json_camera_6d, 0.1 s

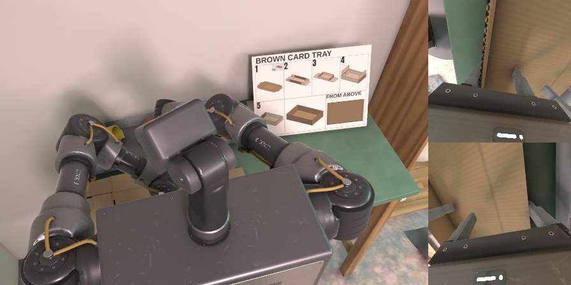R -150 117 1392, -7 83 56, -20 -56 80, 109. L -138 263 1292, -3 44 90, -22 -88 42, 60. Base. Camera 1203, -2 -61 -79
{"right": {"position": [-0.150, 0.117, 1.392], "rotation": [-0.977, 0.059, -0.205, -0.202, -0.560, 0.804], "gripper": 0.109}, "left": {"position": [-0.138, 0.263, 1.292], "rotation": [-0.975, 0.185, -0.119, -0.219, -0.878, 0.425], "gripper": 0.060}, "base": [0.000, 0.000, 0.000]}

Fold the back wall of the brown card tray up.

{"right": {"position": [-0.150, 0.117, 1.392], "rotation": [-0.977, 0.058, -0.205, -0.202, -0.557, 0.805], "gripper": 0.108}, "left": {"position": [-0.139, 0.259, 1.294], "rotation": [-0.975, 0.185, -0.120, -0.219, -0.879, 0.424], "gripper": 0.067}, "base": [0.000, 0.000, 0.000]}
